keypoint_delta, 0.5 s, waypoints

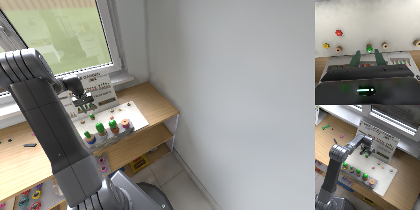R -473 589 573, 0 100 0, -85 0 -53, 43. Base. Camera 702, 0 69 73, 100 0 0

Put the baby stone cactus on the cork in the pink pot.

R487523509498501501498501501
